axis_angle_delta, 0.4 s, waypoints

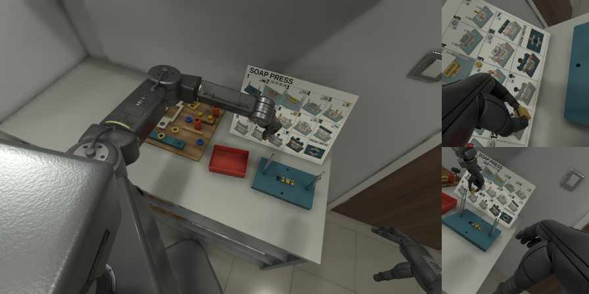R 542 -188 250, -10 26 -96, 72 68 12, 81, tips 13 -10 103, 18 89 104, 3 90 105, -11 90 102, -24 88 86. L 588 260 125, -10 11 -99, -99 -1 10, 6, tips 13 -26 105, 13 -52 106, 6 -38 53, -8 -34 48, -18 -34 43. Base. Camera 187 -57 753, 29 47 -83, 88 -47 4

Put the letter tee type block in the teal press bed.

right position: 0.0 -0.1 0.0; rotation: 0.97 0.22 0.04 0.1; thumb: 0.0 0.0 0.0
left position: -0.9 -11.4 -4.1; rotation: 0.10 0.08 0.99 30.4; gripper: 0.0; thumb: 0.2 -1.5 -0.5; index: 0.3 1.5 -0.5; middle: 0.0 0.0 0.0; ring: 0.0 0.0 0.0; little: 0.0 0.0 0.0
base: 0.0 0.0 0.0
